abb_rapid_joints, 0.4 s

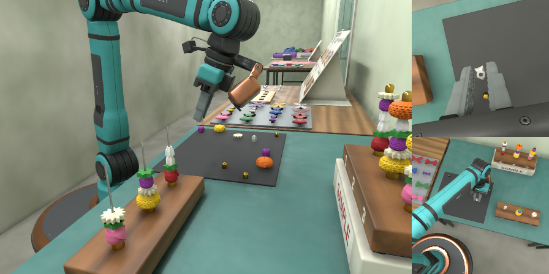R joints 35 1 104 -9 96 -25, 466 -330 134, -37 7 -93, 16 99 1, 16. Camera 582 -982 301, -15 93 -32, 99 15 -4
MoveAbsJ [35.3,0.7,103.5,-9.1,95.8,-25.4], vmax, fine, tool0;
g_MoveTo 16.4;

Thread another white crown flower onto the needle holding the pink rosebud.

MoveAbsJ [44.2,6.5,93.1,-12.7,98.6,-35.0], vmax, fine, tool0;
g_MoveTo 13.4;
